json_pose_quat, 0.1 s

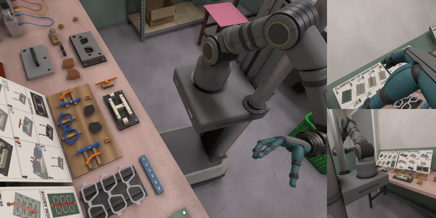R 132 426 1130, 80 59 -15, 60 -74 29, 81, tips 13 -10 103, 18 89 104, 3 90 105. Base. Camera 461 498 1580, -23 -52 -82, -95 29 9
{"arm": {"position": [0.132, 0.426, 1.130], "rotation": [0.109, -0.677, -0.342, -0.643], "gripper": 0.081, "thumb": [0.013, -0.010, 0.103], "index": [0.018, 0.089, 0.104], "middle": [0.003, 0.090, 0.105]}, "base": [0.000, 0.000, 0.000]}

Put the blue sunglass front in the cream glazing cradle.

{"arm": {"position": [0.205, 0.423, 1.112], "rotation": [0.083, -0.709, -0.334, -0.616]}}
